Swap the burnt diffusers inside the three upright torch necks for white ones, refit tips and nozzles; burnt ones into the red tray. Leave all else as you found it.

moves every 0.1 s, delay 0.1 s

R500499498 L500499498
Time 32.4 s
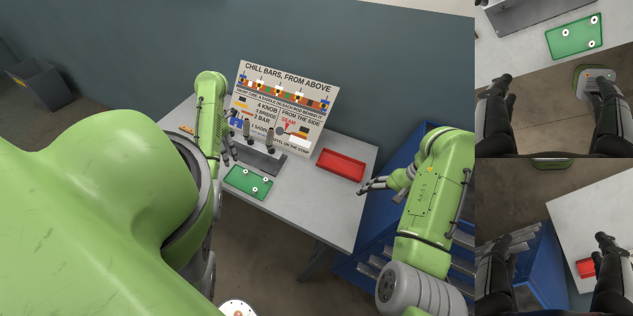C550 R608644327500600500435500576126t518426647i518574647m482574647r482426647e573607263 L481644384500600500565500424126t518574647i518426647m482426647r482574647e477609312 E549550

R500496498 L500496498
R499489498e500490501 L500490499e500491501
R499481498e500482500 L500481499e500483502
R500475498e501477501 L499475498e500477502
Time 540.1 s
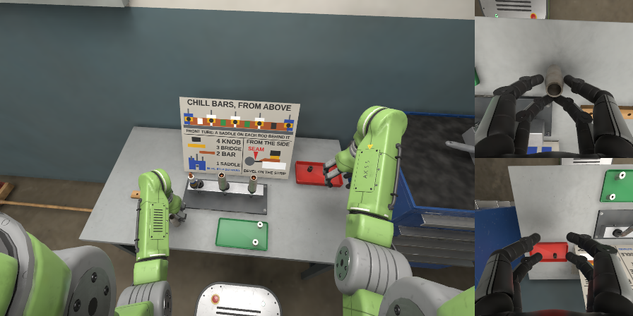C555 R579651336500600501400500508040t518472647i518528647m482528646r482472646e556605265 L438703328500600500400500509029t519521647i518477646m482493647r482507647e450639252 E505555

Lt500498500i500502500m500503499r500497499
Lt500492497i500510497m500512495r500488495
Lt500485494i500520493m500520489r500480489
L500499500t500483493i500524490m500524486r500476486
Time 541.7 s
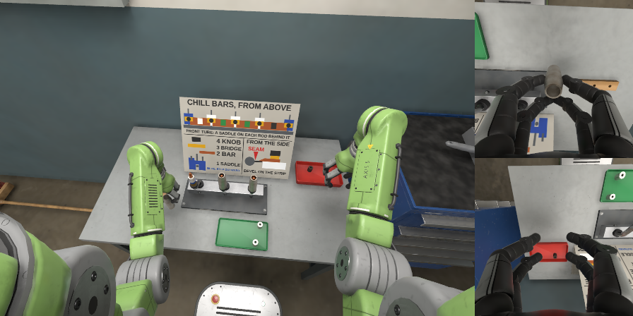C555 R579651336500600501400500508040t518472647i518528647m482528646r482472646e556605264 L434684340500600500400500509023t519518646i518480646m482495646r482505646e447635264 E505555

L498473513
L499472513
L501472512
L502471511
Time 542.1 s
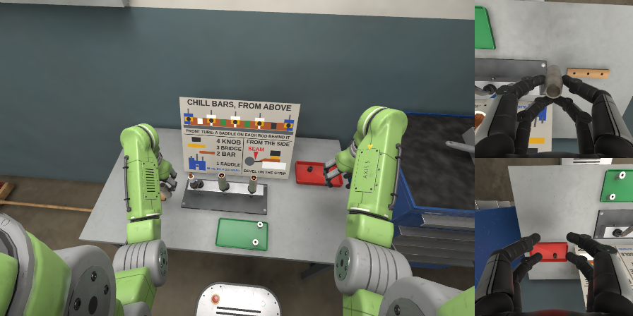C555 R579651336500600501400500508040t518472647i518528647m482528646r482472646e556605264 L434672346500600500400500509023t519518646i518480646m482495646r482505646e446630271 E505555

L504470509
L505471508
L507472507
L509472507
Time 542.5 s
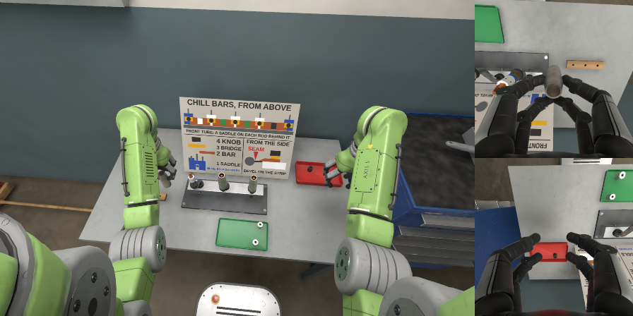C555 R579651336500600501400500508040t518472647i518528647m482528646r482472646e556605264 L435660351500600500400500509023t519518646i518480646m482495646r482505646e446623277 E505555

L510473506
L512473505
L514475502500501499500
L517477501
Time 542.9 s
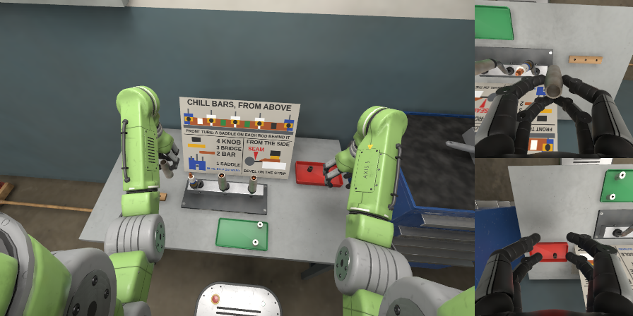C555 R579651336500600501400500508040t518472647i518528647m482528646r482472646e556605264 L440648353500600500400500509022t519518646i518480646m482495646r482505646e447614281 E505555

L519481500500500500500
L521485499
L521491497
L520496497
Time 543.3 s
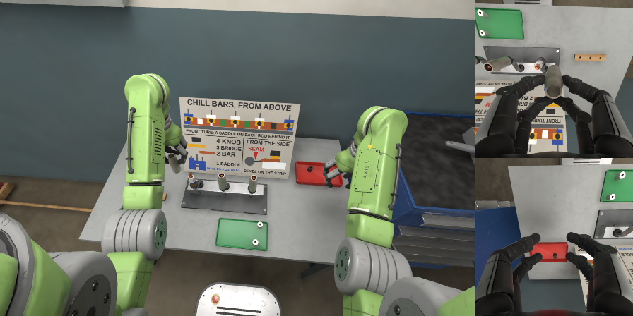C555 R579651336500600501400500508040t518472647i518528647m482528646r482472646e556605264 L449641354500600500400500509022t519518646i518480646m482495646r482505646e449607281 E505555

Re500501501 L519500498e505494497
L517503498e505496497
L512505498e503502498
L509506498e502504499
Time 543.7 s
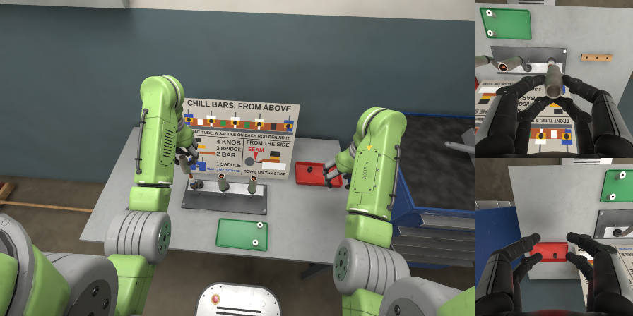C555 R579652336500600501400500508040t518472647i518528647m482528646r482472646e556606264 L457642353500600500400500509022t519518646i518480646m482495646r482505646e452606280 E505555

L505503498
hold
hold
hold
L499499499
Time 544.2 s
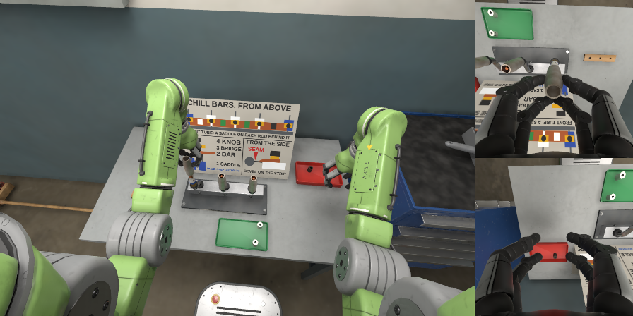C555 R579652336500600501400500508040t518472647i518528647m482528646r482472646e556606264 L459644353500600500400500509022t519518646i518480646m482495646r482505646e452607280 E505555

L499500500
L499501500
L499502499
L499503499
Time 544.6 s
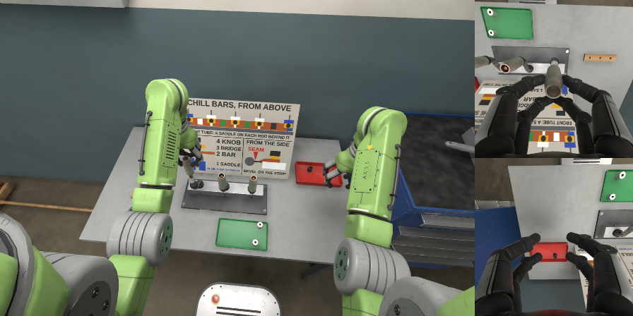C555 R579652336500600501400500508040t518472647i518528647m482528646r482472646e556606264 L458644353500600500400500509022t519518646i518480646m482495646r482505646e452607280 E505555

L499505499
L499505499
L499505498
L500505498
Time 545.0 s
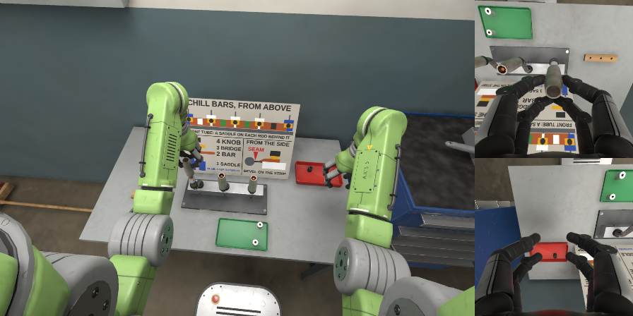C555 R579652336500600501400500508040t518472647i518528647m482528646r482472646e556606264 L458647353500600500400500509022t519518646i518480646m482495646r482505646e452609280 E505555

L500505499
L499505499
Re500501501 L499505499e500499499
L499505499e500499499
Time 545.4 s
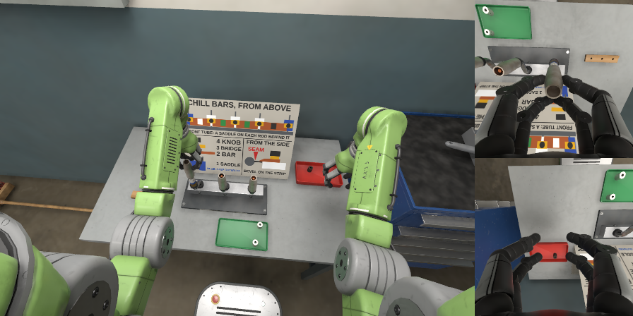C555 R579652336500600501400500508040t518472647i518528647m482528646r482472646e556606264 L458649353500600500400500509022t519518646i518480646m482495646r482505646e452611279 E505555

L500504499e500502500
L500504499e500503500
L499504499
L499505499
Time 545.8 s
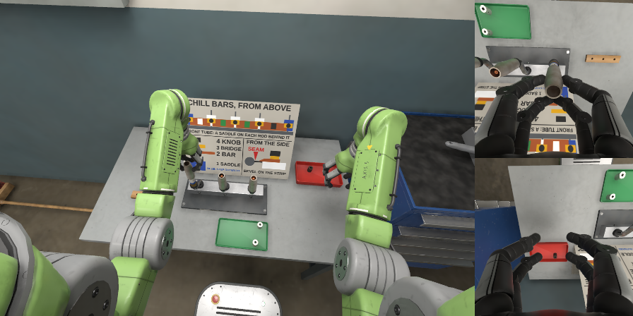C555 R579652336500600501400500508040t518472647i518528647m482528646r482472646e556607265 L458652353500600500400500509022t519518646i518480646m482495646r482505646e452611279 E505555

L500505499
L500504499
L500504499
L500505499
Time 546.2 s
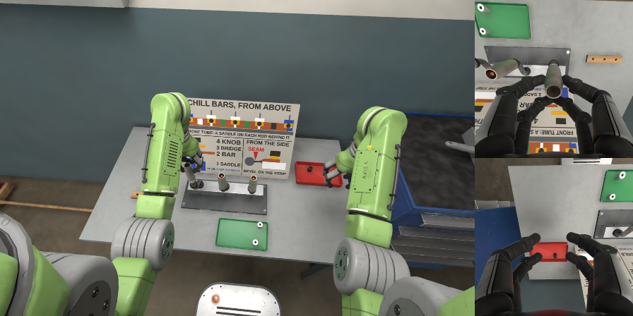C555 R579652336500600501400500508040t518472647i518528647m482528646r482472646e556607265 L458654353500600500400500509022t519518646i518480646m482495646r482505646e452612279 E505555

L500505499
L500504499
L500504499
L499505499
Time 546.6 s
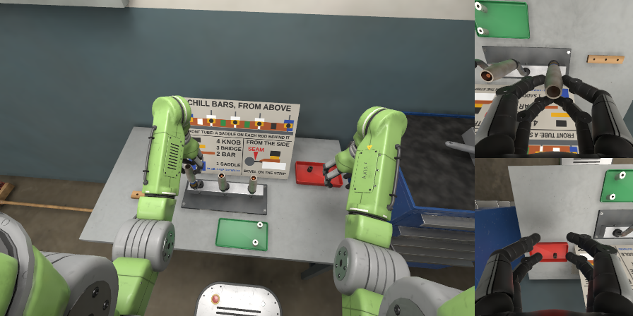C555 R579652336500600501400500508040t518472647i518528647m482528646r482472646e556607265 L458656353500600500400500509022t519518646i518480646m482495646r482505646e452614278 E505555

L499505498
L500505498
L500505499
L500505499
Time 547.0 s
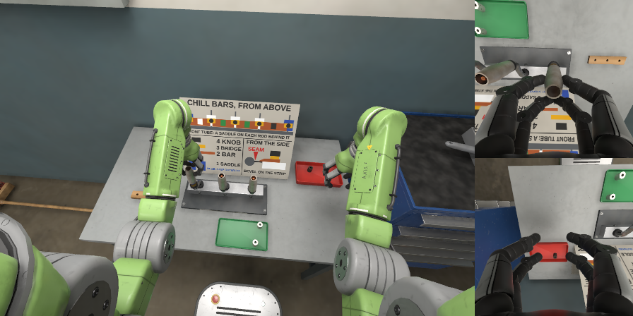C555 R579652336500600501400500508040t518472647i518528647m482528646r482472646e556607265 L458659353500600500400500509022t519518646i518480646m482495646r482505646e452615278 E505555

L500505498
L500504498
L500503499
L500502499
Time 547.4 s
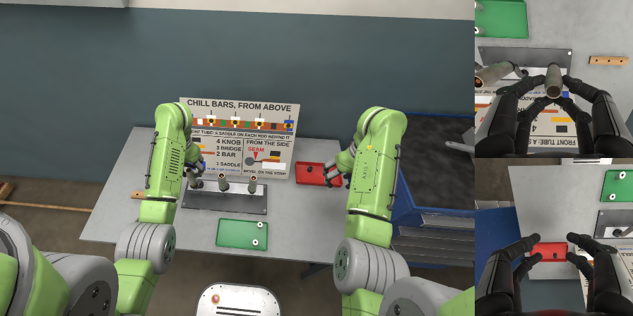C555 R579652336500600501400500508040t518472647i518528647m482528646r482472646e556607265 L458661353500600500400500509022t519518646i518480646m482495646r482505646e452617278 E505555

L500502499
L500503499
L500503499
L500503499
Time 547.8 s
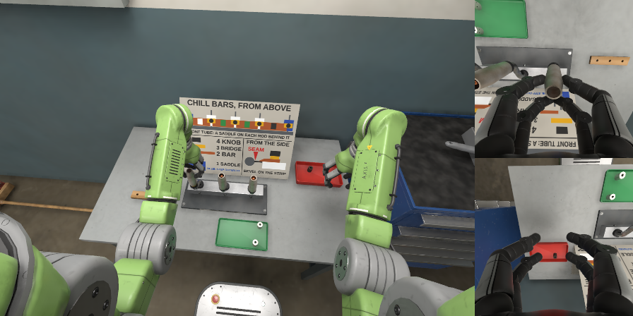C555 R579652336500600501400500508040t518472647i518528647m482528646r482472646e556607265 L458663353500600500400500509022t519518646i518480645m482495646r482505646e452617278 E505555

L499504499
L499505499
L500505499
L500504499
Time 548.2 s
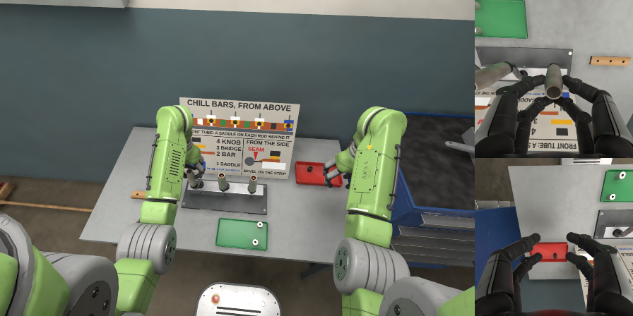C555 R579652336500600501400500508040t518472647i518528647m482528646r482472646e556607265 L458664353500600500400500509022t519518646i518480645m482495646r482505646e452618278 E505555

L500499499
hold
hold
hold
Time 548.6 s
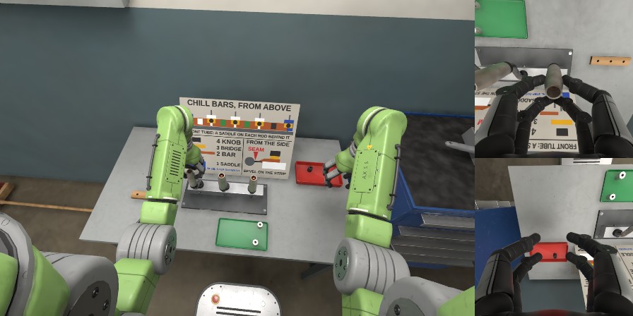C555 R579652336500600501400500508040t518472647i518528647m482528646r482472646e556607265 L458664353500600500400500509022t519518646i518480645m482495646r482505646e452618278 E505555

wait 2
Lt499480491i501528487m500529482r500471482
Lt499470484i501541476m500540469r500460469
Lt500468482i501544472m500543464r500457464
L500500499t500467482i501544472
Lt500468482i501544472
L500501500i501544472
L500502500
L500502500
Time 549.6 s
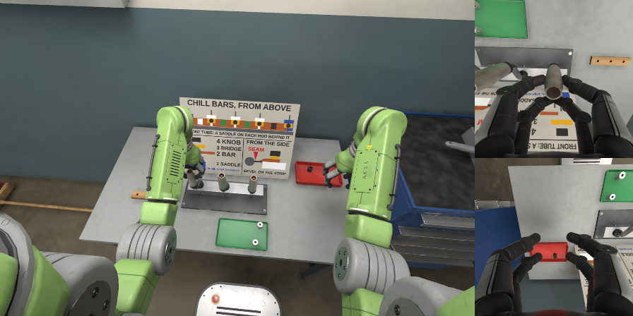C555 R579652336500600501400500508040t518472647i518528647m482528646r482472646e556607265 L458664353500600500400500509021t519517645i518481645m482496646r482505646e452618278 E505555

L500503500
L500504500
hold
L500505499
hold
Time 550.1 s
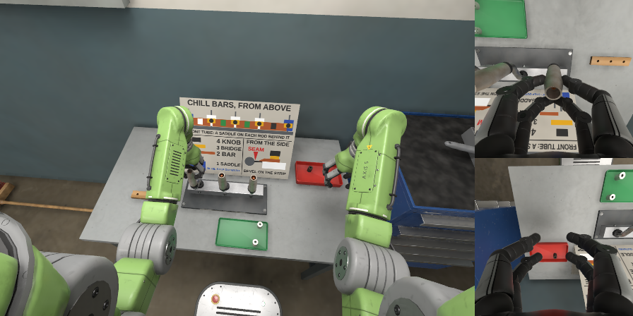C555 R579652336500600501400500508040t518472647i518528647m482528646r482472646e556607266 L458664354500600500400500509021t519517645i518481645m482496646r482504646e452618279 E505555

L500506500
L500506500
L500506499
L500507500
L500508500
hold
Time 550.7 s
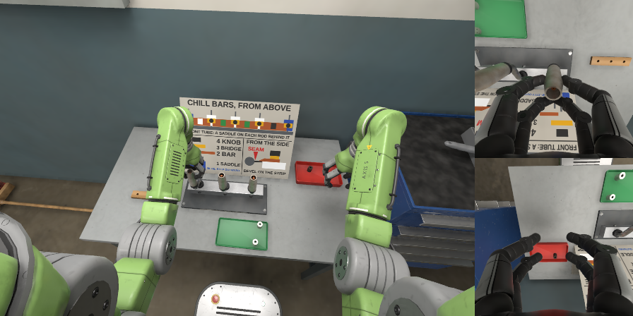C555 R579652337500600501400500508040t518472647i518528647m482528646r482472646e556607266 L458665354500600500400500509021t519517645i518481645m482496646r482504646e452619279 E505555

L500508500
L500509499
L500510499
hold
L500509500
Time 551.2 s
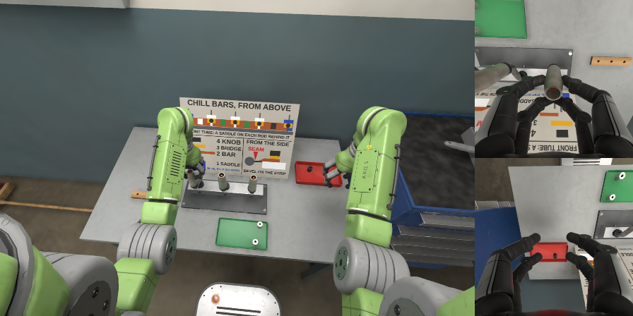C555 R579652337500600501400500508040t518472647i518528647m482528646r482472646e556607266 L458666354500600500400500509020t519517645i518481645m482496646r482504646e452619279 E505555

hold
hold
hold
L499507500
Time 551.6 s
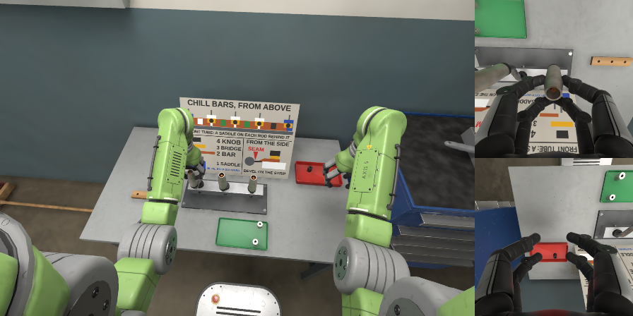C555 R579651337500600501400500508040t518472647i518528647m482528646r482472646e556607266 L458666354500600500400500509020t519517645i518481645m482496646r482504646e452619279 E505555

L499505500
L500504500
L500502500
L500501500
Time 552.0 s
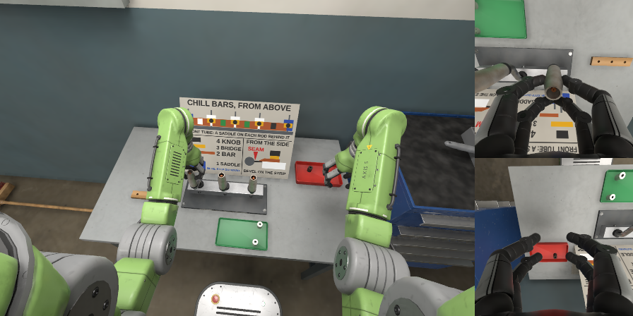C555 R579652336500600501400500508040t518472647i518528647m482528646r482472646e556607266 L458666354500600500400500509020t519517645i518481645m482496646r482504646e452619279 E505555

L500499500
hold
hold
hold
hold
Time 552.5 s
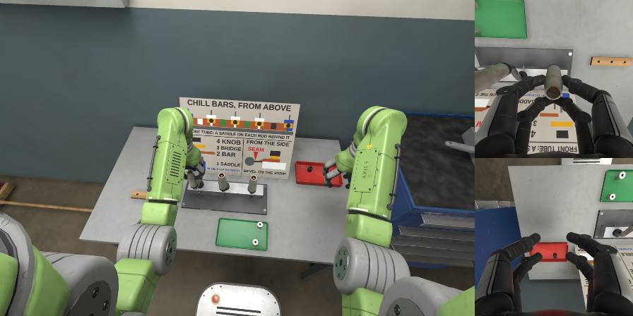C555 R579651336500600501400500508040t518472647i518528647m482528646r482472646e556607265 L458665353500600500400500509020t519517645i518481645m482496646r482505646e452619278 E505555

hold
hold
L500499500
L500498500
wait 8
Lt500483492i500525489m500525485r500475485
Lt500501500i500501500m500501500r500499500
Li500499500m500499500r500501500
Lt500501500i500499500m500499500r500501500
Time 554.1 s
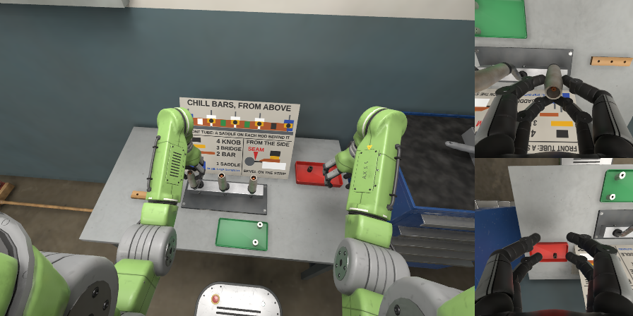C555 R579652336500600501400500508040t518472647i518528647m482528646r482472646e556607265 L458665353500600500400500509024t519519646i518479646m482494647r482506647e452619277 E505555

Lt500501499i500499499m500499499r500501499
Lt500502499i500499499m500498499r500502499
Lt500509500i500491500m500488500r500512500
Lt500515501i500483501m500477500r500523500
Lt500512501i500487501m500479500r500521500
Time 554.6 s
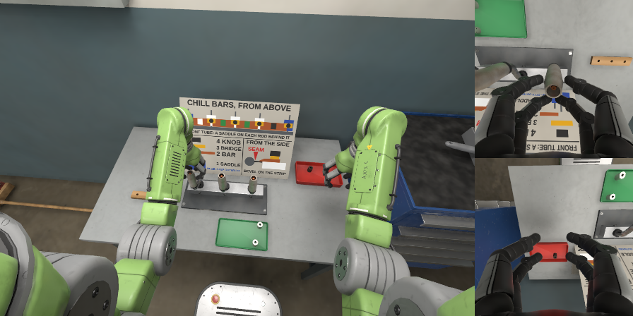C555 R579652336500600501400500508040t518472647i518528647m482528646r482472646e556607265 L458665353500600500400500509037t519526645i518473645m482486646r482514646e452619277 E505555

Lt500505501i500494501m500486500r500514500
Lt500499500i500501500
Lt500497500i500504500
L500497499i500504500
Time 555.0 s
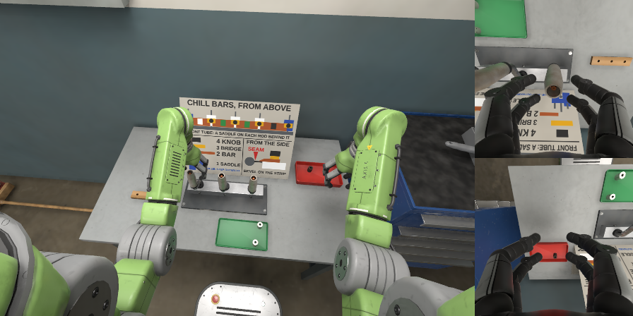C555 R579652336500600501400500508040t518472647i518528647m482528646r482472646e556607265 L458665353500600500400500509053t519534646i518465646m482469646r482531646e452619277 E505555

L500492499
L500487499
L500483499
L501481499
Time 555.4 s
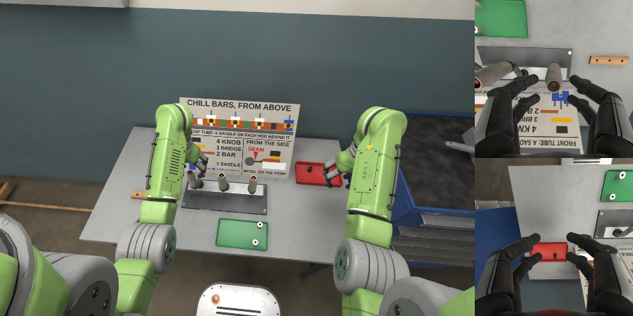C555 R579652336500600501400500508040t518472647i518528647m482528646r482472646e556607265 L458661353500600500400500509048t519532646i518468646m482469646r482531646e452617278 E505555

L501478499
L504477499
L508477498
L513479497
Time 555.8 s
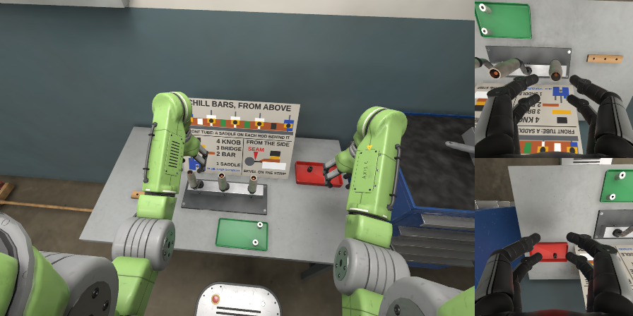C555 R579652336500600501400500508040t518472647i518528647m482528646r482472646e556607265 L460652353500600500400500509048t519532646i518468646m482469646r482531646e452612279 E505555

L518482497
L522486497
L525491498
L527496498
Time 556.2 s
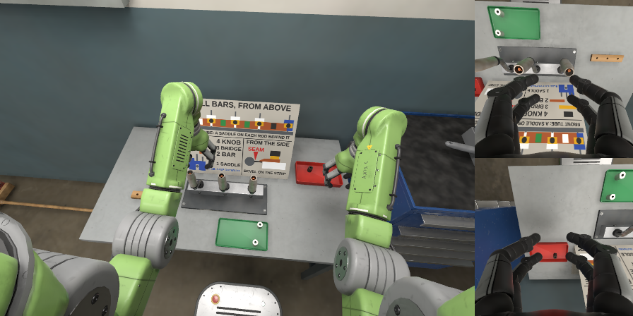C555 R579652336500600501400500508040t518472647i518528647m482528646r482472646e556607265 L468645352500600500400500509048t519532646i518468646m482469646r482531646e455608280 E505555

L526500497
L524503497
L522506497e507501501
L519509498501499499500e506500499
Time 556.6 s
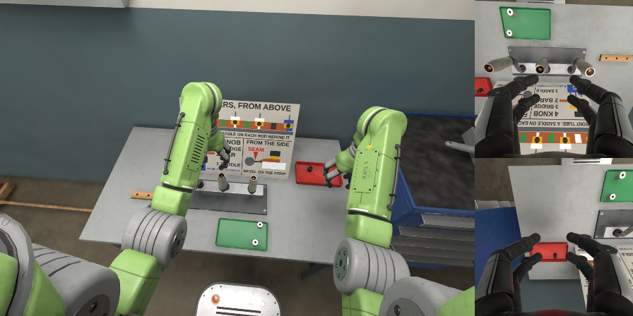C555 R579652336500600501400500508040t518472647i518528647m482528646r482472646e556607265 L479646351500600500400500509048t519532646i518468646m482469646r482531646e458608281 E505555

L515511498e504502499
L510512497e503505499
L505511498
L502508499
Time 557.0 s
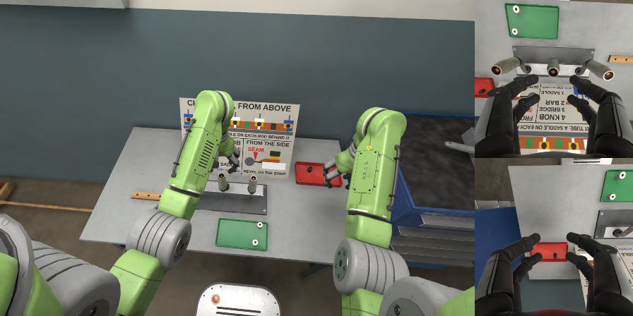C555 R579652336500600501400500508040t518472647i518528647m482528646r482472646e556607265 L485651351500600500400500508048t519532646i518468646m482469646r482531646e460609280 E505555

L500503499
L499500499500500500500
hold
hold
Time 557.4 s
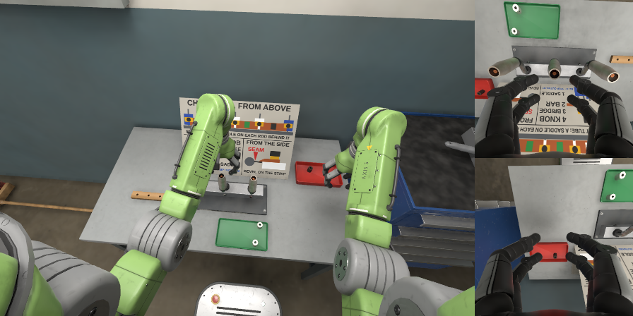C555 R579652336500600501400500508040t518472647i518528647m482528646r482472646e556607265 L486652351500600500400500508048t519532646i518468646m482469646r482531646e461610280 E505555

hold
L500502499
L500504499
L499508499t500496499i500506499m500506499r500494499
L499511498t500499500i500502500m500501500r500499500
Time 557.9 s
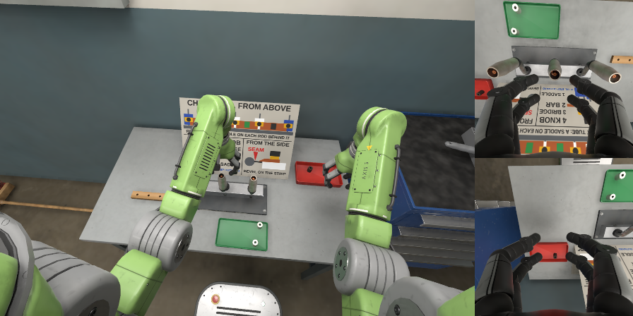C555 R579652336500600501400500508040t518472647i518528647m482528646r482472646e556607265 L486654351500600500400500508048t519532646i518468646m482469646r482531646e461611280 E505555

L500512498t500495500i500508499m500508499r500492499
L500512498t500500501i500499501m500499501r500501501
L500513499
L500513499500501500500i500497501r500503501
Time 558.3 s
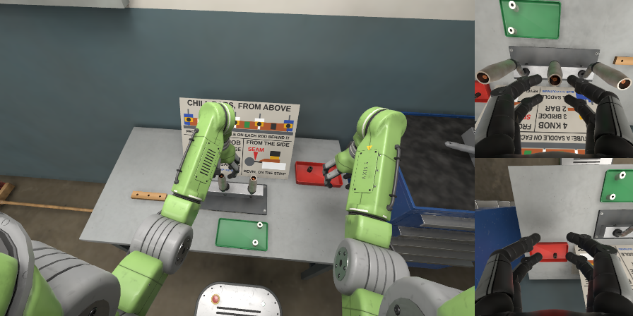C555 R579652336500600501400500508040t518472647i518528647m482528646r482472646e556607265 L486660351500600500400500508040t519529646i518472646m482473646r482527646e460614279 E505555

L500512499i500499500
L500512498
L500508499
L499505499
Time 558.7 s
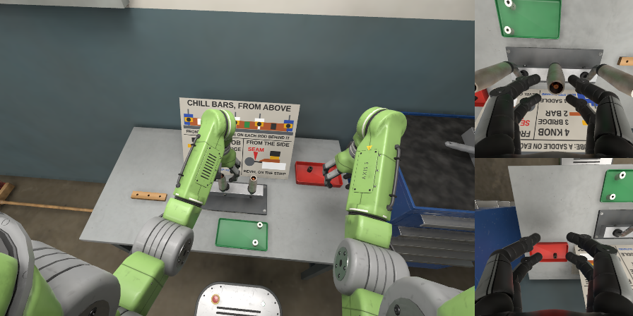C555 R579652336500600501400500508040t518472647i518528647m482528646r482472646e556607264 L486665350500600500400500509043t519529647i518471647m482471647r482529647e460617279 E505555

hold
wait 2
L499499499
L498498499t500497500i500503500m500503500r500497500
Lt500497499i500505499m500505499r500495499
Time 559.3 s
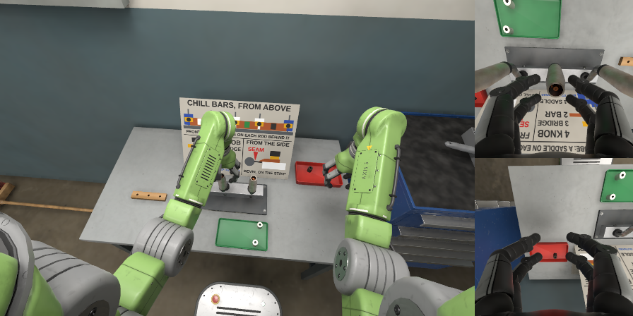C555 R579652336500600501400500508040t518472647i518528647m482528646r482472646e556607265 L486666351500600500400500509043t519529647i518471647m482471647r482529647e460618279 E505555

L499499498t500487496i500519494m500519494r500481494
Lt500499500i500501500m500502500r500498500
Lt500489498i500515496m500515496r500485496
L499499499t500503502i500495502m500493503r500507503
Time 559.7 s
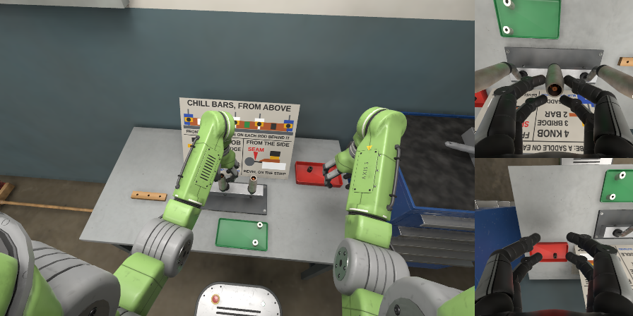C555 R579652336500600501400500508040t518472647i518528647m482528646r482472646e556607265 L486666350500600500400500509027t519522645i518479645m482482644r482517644e460618278 E505555

Li500496502m500498502r500502502
Lm500500503r500500503
Lm500503501r500497501
Lm500505500r500495500
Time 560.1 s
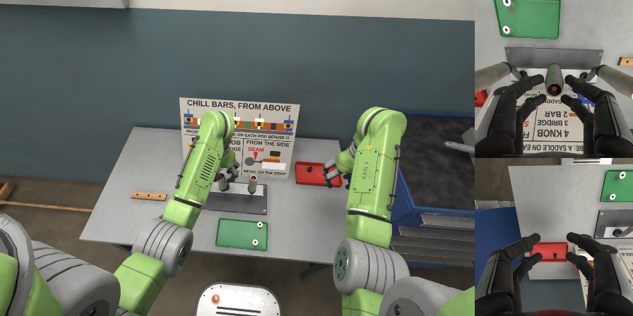C555 R579652336500600501400500508040t518472647i518528647m482528646r482472646e556607265 L485666350500600500400500509033t519525647i518476647m482481647r482519647e460618278 E505555

Lm500506500r500494500
hold
Lm500506500r500494500
Lm500506500r500494500
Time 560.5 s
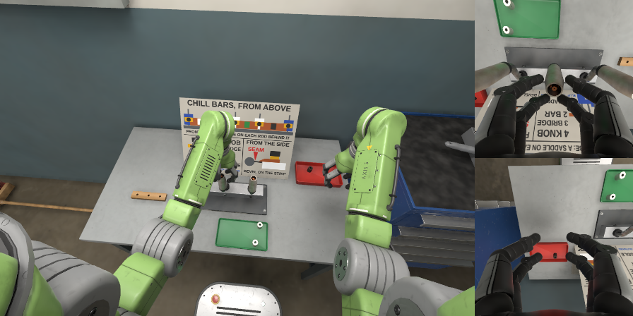C555 R579652336500600501400500508040t518472647i518528647m482528646r482472646e556607265 L485666350500600500400500509033t519525647i518476647m482487647r482513647e460618278 E505555

Lm500506500r500494500
Lt500499500i500501500r500497500
Lt500487496i500519494m500516492r500484492
Lt500497499i500503499m500503499r500497499
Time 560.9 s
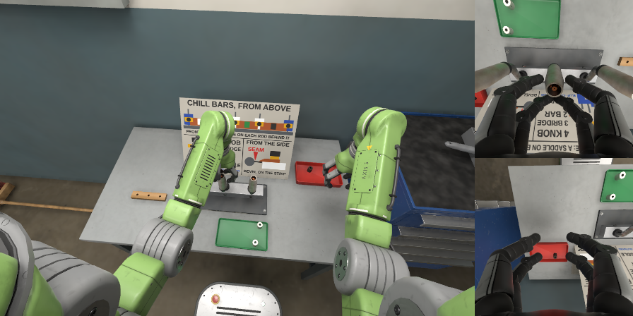C555 R579652336500600501400500508040t518472647i518528647m482528646r482472646e556607265 L485666350500600500400500509033t519525647i518476647m482493647r482507647e460618278 E505555

Li500501500m500502499
Lt500488496i500518493m500519490r500481490
L499499499t500476490i500534483m500534477r500466477
L499498499t500470485i500542475m500541468r500459468
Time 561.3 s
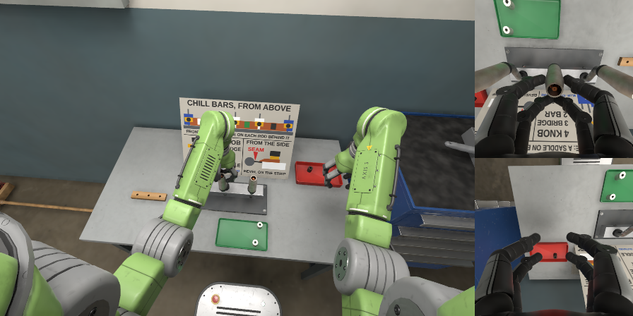C555 R579652336500600501400500508040t518472647i518528647m482528646r482472646e556607265 L485666350500600500400500509024t519520646i518481646m482495646r482505646e460618278 E505555

L499497500m500540469r500460469
L499496500
L499495500
L500493500
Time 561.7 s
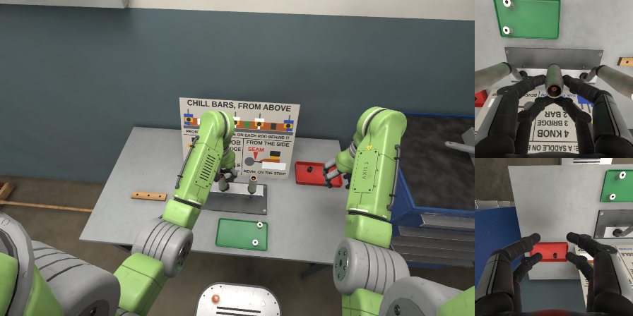C555 R579652336500600501400500508040t518472647i518528647m482528646r482472646e556607264 L485666350500600500400500509022t519519645i518481646m482496646r482505646e460618278 E505555

L500492499
L500491499
L500490499
L500490499
